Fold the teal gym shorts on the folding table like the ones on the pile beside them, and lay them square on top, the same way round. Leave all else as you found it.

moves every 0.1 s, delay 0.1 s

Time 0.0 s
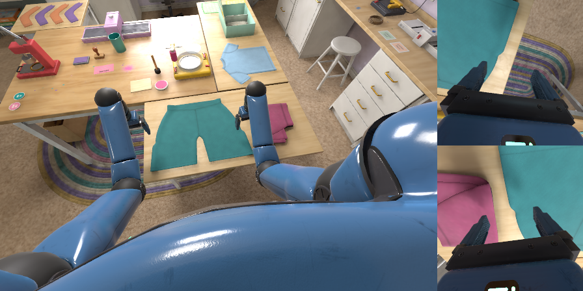C563 R533686372500600500404500473094e542646295 L406673350500600500404500473094e428639278 E484563

hold
E507499
E526495
E553490
E583484
E611479
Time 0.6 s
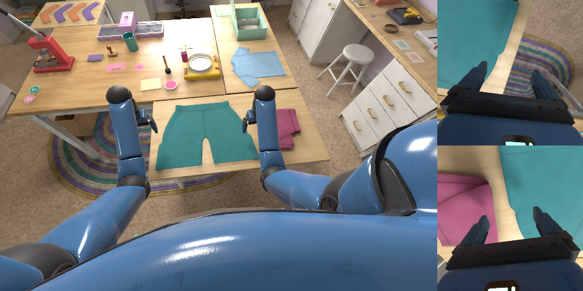C562 R547686368500600500402500482094e548647290 L418673358500600500402500482094e433639284 E490562

E634475
E651472
E660471
E661471
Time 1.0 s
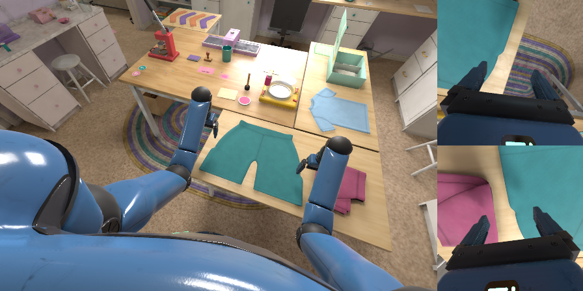C556 R610688322500600500407500536094e571649255 L495675380500600500407500536094e469641309 E521556

E654472
E640474
E618478
E591483
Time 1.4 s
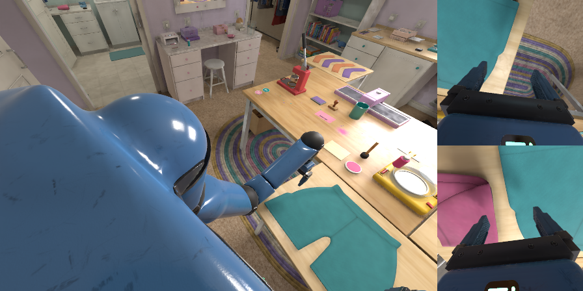C549 R641691229500600500451500587094e569651202 L590677347500600500451500587094e525644308 E561549

E560489
hold
hold
hold
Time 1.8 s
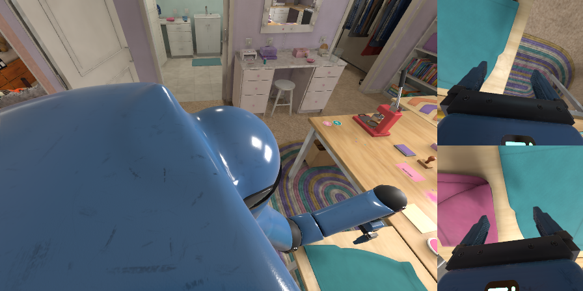C545 R633692182500600500481500598094e556652180 L623679311500600500481500598094e548645295 E579545

hold
hold
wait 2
E493501
E471506
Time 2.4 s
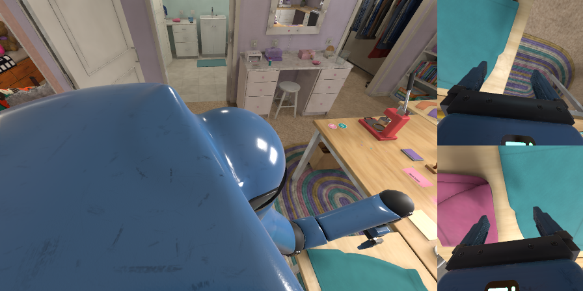C545 R633692180500600500482500598094e555652179 L624679309500600500483500598094e549645294 E580545

E440512
E407519
E380525
E364529
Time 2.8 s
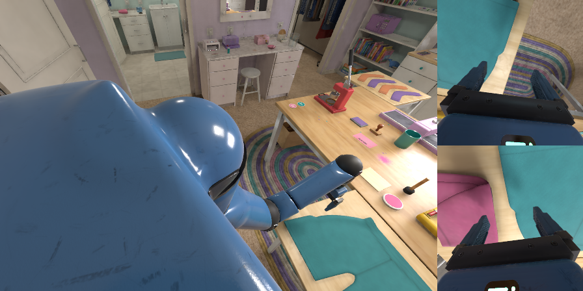C548 R641691220500600500456500590094e567651197 L597678341500600500456500590094e529644307 E564548

E360530
E370528
E391523
E423516
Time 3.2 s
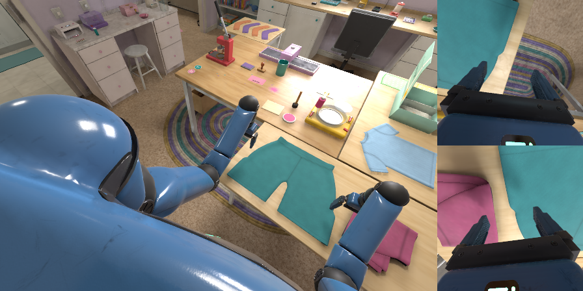C556 R622688304500600500413500549094e573649243 L517675379500600500413500550094e481641312 E530556

hold
hold
hold
hold
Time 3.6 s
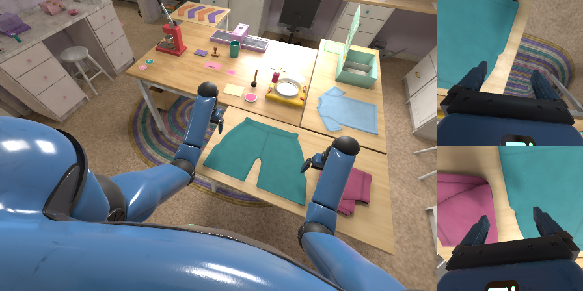C558 R605687328500600500405500531094e569648259 L487674380500600500405500531094e465641308 E518558

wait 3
B500501499
B499505494
B499511487
B498517480
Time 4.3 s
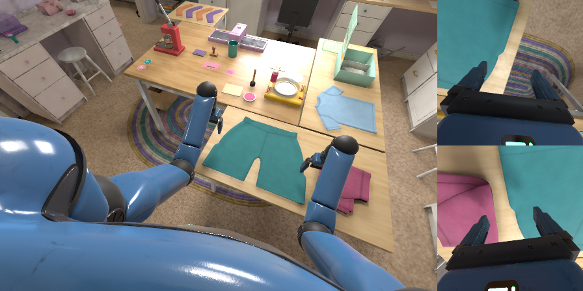C558 R605688328500600500405500531094e569648259 L486674380500600500405499531094e464641308 E518558

L498500500 B498523472
B497529465
R499499500 B497535459
B496540452
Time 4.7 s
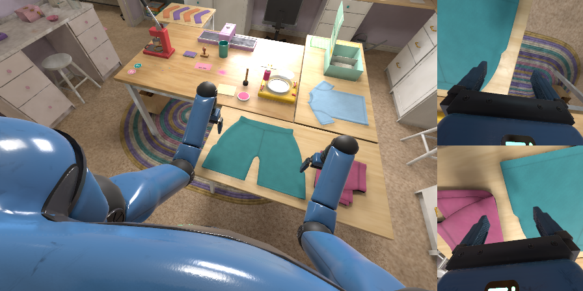C558 R605688328500600500405500531094e569648259 L487674380500600500405500531094e465641308 E518558

B497544446
B497548442
B496552438
B496555434
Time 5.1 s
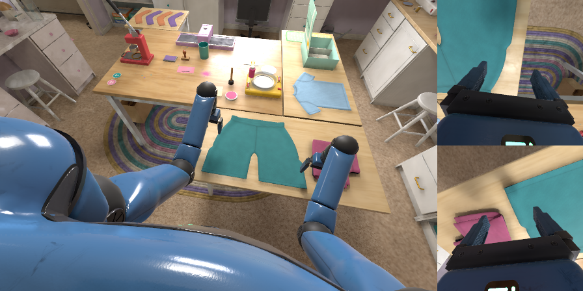C558 R605687328500600500405500531094e569648259 L487674381500600500405499531094e465641308 E518558

B497558430
B497560428
B496560427
B496560427
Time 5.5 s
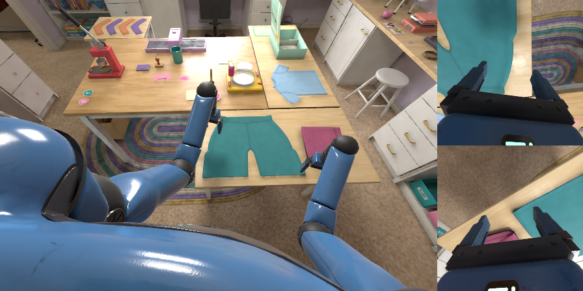C558 R605687328500600500405500531094e569648259 L487674381500600500405500531094e465641308 E518558

B496561427
B497560428
B497558430
B496556433
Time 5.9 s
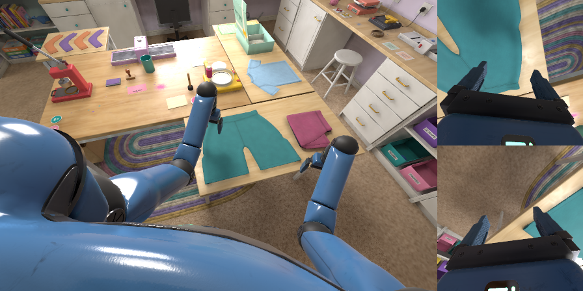C558 R605687328500600500405500531094e569648259 L487674381500600500405500531094e465641308 E518558

B496553436
B497550439
B497546444
B496541451
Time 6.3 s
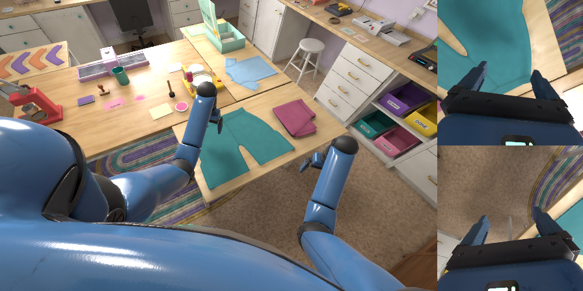C558 R605687328500600500405500531094e570648259 L487674381500600500405500531094e465641308 E518558

B496536456
B497531462
B498525469
B498519477
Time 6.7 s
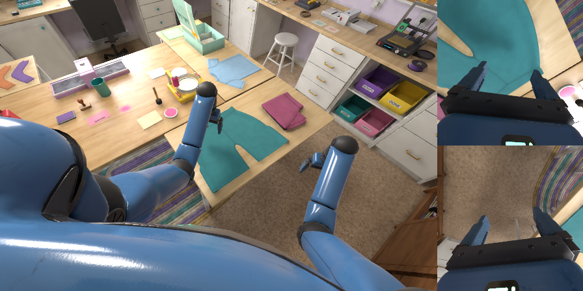C558 R605687328500600500405500531094e570648259 L487674380500600500405500531094e465641308 E518558

B498513484
B499507492
hold
hold
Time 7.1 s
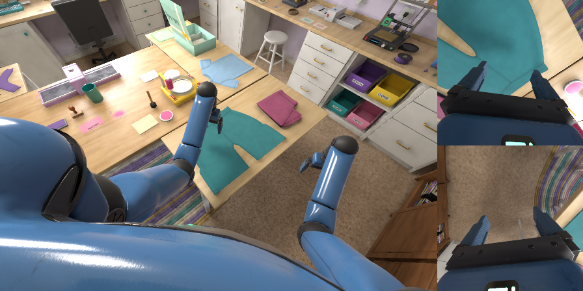C558 R605687328500600500405500531094e570648259 L487674380500600500405500531094e465641308 E518558

hold
hold
hold
R494500502500499500497 L498501500500499500497
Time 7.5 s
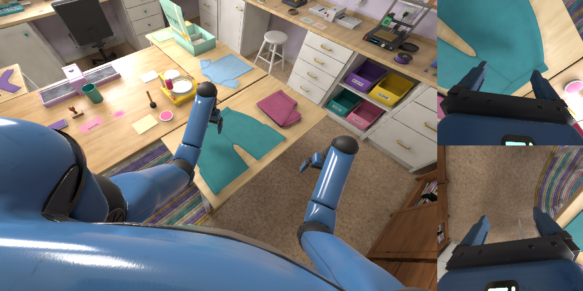C558 R605688328500600500405500531094e569648259 L487674380500600500405500531094e465641308 E518558

R489501503500498500504 L497502501500498500494
R486501504500497500500 L497502501500498500500
R485500505500496500490 L497502502500498500490
R482501505500496500500 L496503502500497500500
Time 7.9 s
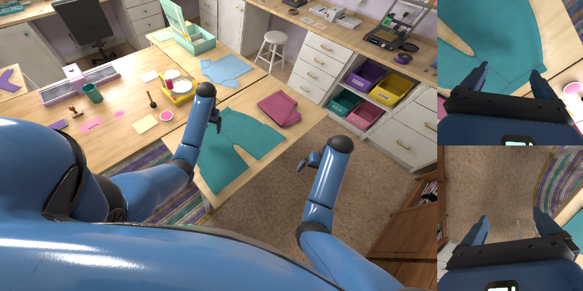C558 R601688329500600500404500528088e568648259 L486675381500600500404500529088e465641308 E518558

R479502505500496500500 L495503502500497500500
R475502506500496500500 L495503502500497500500
R472502506500495500496 L495503502500496500496
R469502506500494500500 L494503503500495500500
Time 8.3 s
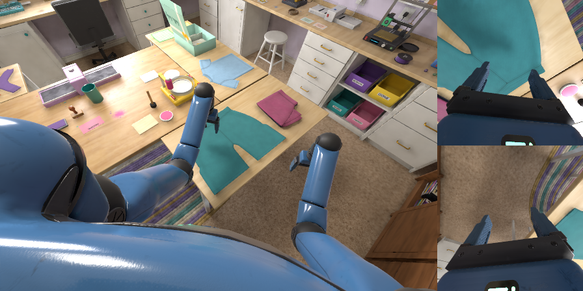C558 R591689332500600499402501522084e565649259 L484677382500600500403500525084e464641308 E518558

R467502506500493501497 L493504503500495500497
R465503506500492501500 L493506503501494500500
R462503506500492500497 L492508504501494500497
R458503505500492500500 L491508504500494500500
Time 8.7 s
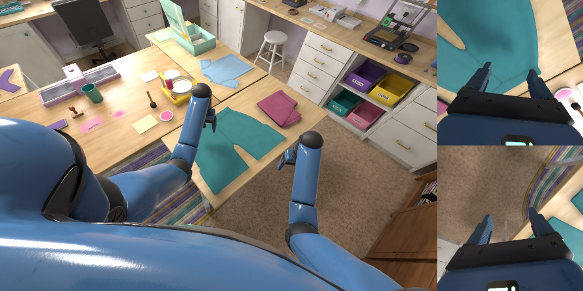C558 R577690334500600499401500511077e560649259 L481679383500600500401500516077e463641308 E518558

R454503504500491500497 L491508504500493500497
R453504503500490501500 L491508505500492500500
R454504501500490501500 L490508504500492500500
R455506499500490500500 L490508504500492500500
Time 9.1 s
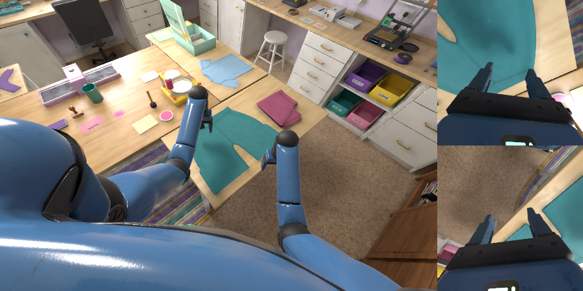C558 R557691337501600499400501497071e554650259 L477683385500600500400500506071e461641309 E518558

R455507498500489500495 L490509503500492500495
R455505496500490501500 L489509503500493500500
R456502494500490501497 L489509504501493500497
R458502492500490501500 L490509504501493500500
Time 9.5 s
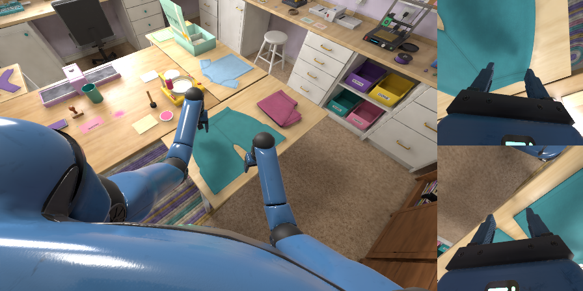C558 R537694336501600499402501481066e548650258 L472687387500600500400500494066e459640309 E518558

R459502490500490501497 L491509504500493500497
R461502489500491500500 L492509504500493500500
R464502490500492500497 L492509504500493500497
R468503490500493501500 L492509504500494500500
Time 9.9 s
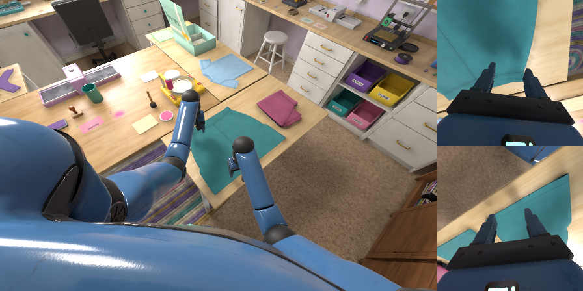C558 R518695331501600499406501467060e543650257 L468691389500600500402500483060e458640310 E518558

R471504490500493501500 L493508504500495500500
R474504490500493500500 L494506503500495500500
R477502490500494500495 L494505502501496500495
R480501491500495501500 L495505502501497500500
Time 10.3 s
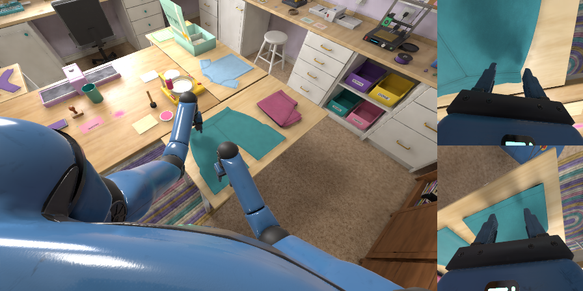C558 R505697327501600499410501457057e539649256 L465695390500600500403500474057e456639311 E518558

R482501491500496501497 L495504501500497500497
R485501492500497500500 L496503502500497500500
R487501494500497500497 L497504502500497500497
R489501494500497501500 L497503501
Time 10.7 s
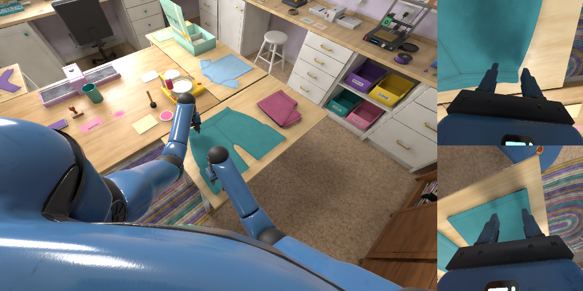C558 R497697323501600500413501451049e537649255 L463697391500600500405500469049e455639312 E518558

R491501494500497500500 L497503500500498500500
R495500496
R498500499
R500500500
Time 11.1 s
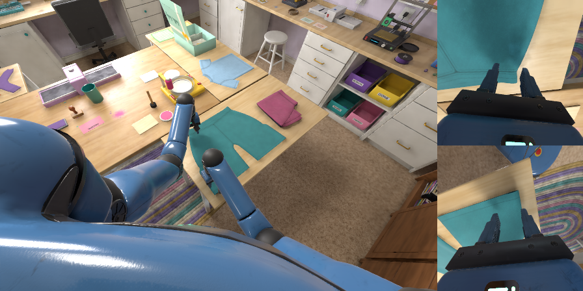C558 R493698321501600500415501447046e536649254 L462698392500600500406500466046e455639312 E518558

hold
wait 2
R500502500 L500501499
R501505500 L501504499
R502507500500500501500 L503506499
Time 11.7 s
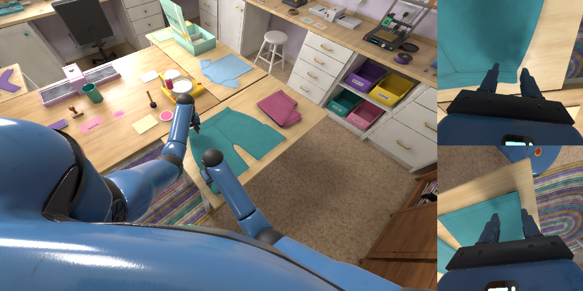C558 R493698321501600500415501448046e536649254 L462698391500600500406500467046e455639312 E518558

R502509501 L504508500
R503510501 L503509500500500501500
R504510501 L502509500
R502508501 L502508500
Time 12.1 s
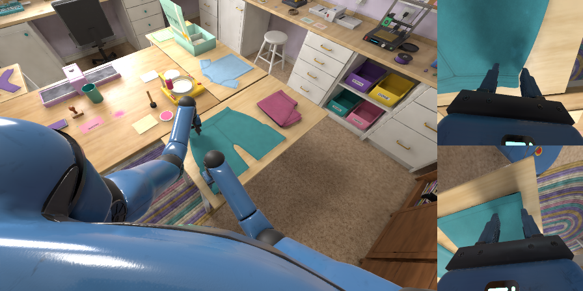C558 R494702321500600500415500448046e536649254 L463702391499600500406499467046e456639312 E518558

R501505500 L501506499
L501502500
hold
R500500500
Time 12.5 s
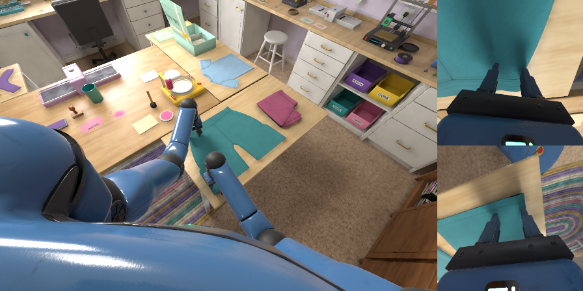C558 R495705322500600500415500448046e537650254 L464705391499600500406499467046e456639312 E518558

hold
hold
R500501500 L499501500
R500502500 L499503500
R500503500 L500503500
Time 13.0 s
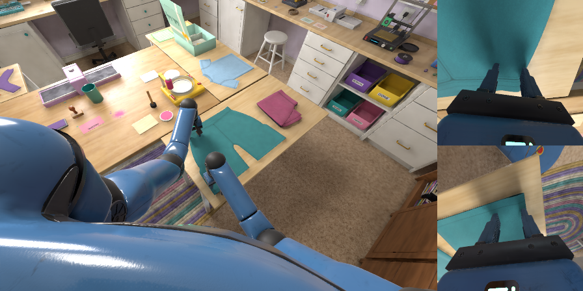C558 R495705322500600500415500448046e537650254 L464705391499600500406499467046e456639312 E518558

R500503500 L500502500
R500503500 L500502500
R500502500 L500503499
R500502499 L500503499
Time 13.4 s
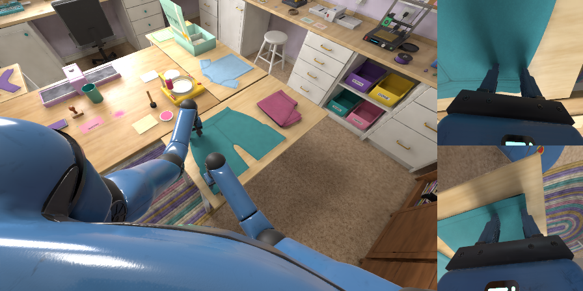C558 R495707322500600500415500448046e537650254 L464706391499600500406499467046e456639312 E518558

R500503499 L500503500
R500503500 L500503500
R500503500 L500504500
hold
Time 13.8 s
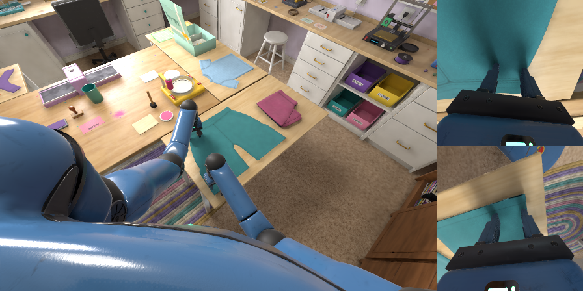C558 R495708322500600500415500448046e537650254 L464707392499600500406499467046e456639313 E518558

R500503500 L500503500
hold
hold
R500503500500500501495 L500503500500500500495
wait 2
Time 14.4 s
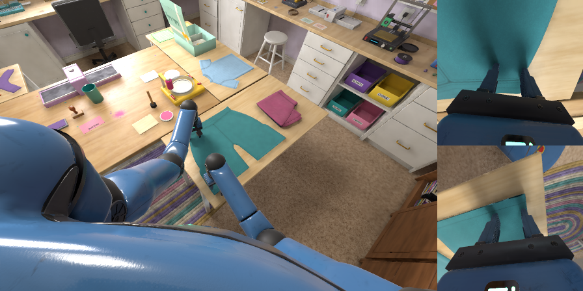C558 R495708322500600500415500448046e537650254 L464707392499600501406500467046e456639313 E518558

hold
hold
hold
R501502500499500500494 L500504500499500500494
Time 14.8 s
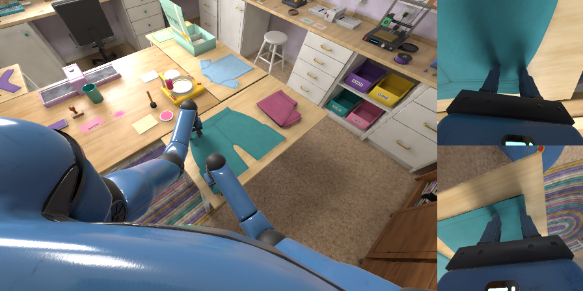C558 R495708322499600501415500448041e537650254 L464707392499600501406500467041e456639313 E518558

L501503500
R502503501500500500495 L502503500500500500495
R503503501 L503503500
R503503501499500500495 L502503500500500500495
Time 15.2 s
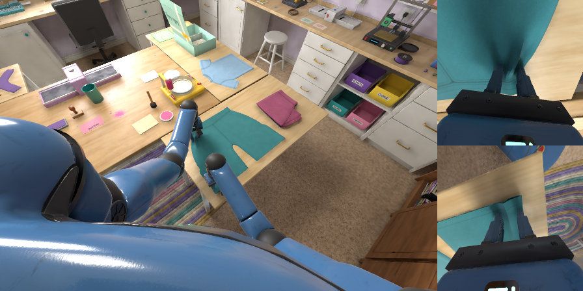C558 R495708322500600500415500448030e537650254 L464707392500600500406500467031e456638313 E518558

R503503501 L503503501
R503503501500500500495 L503504501499500501494
R504503501 L503503501
R504503501499501500494 L502503501500500500495
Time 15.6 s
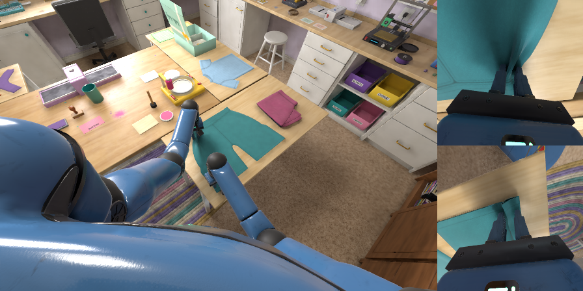C558 R496708323499600500415500447021e537650254 L465707392499600500406499467020e457638314 E518558

R503503501 L503503501
R503503501500500500495 L503503501500500500495
R504503502 L503504501
R504503501499500499496 L503503501500500500496
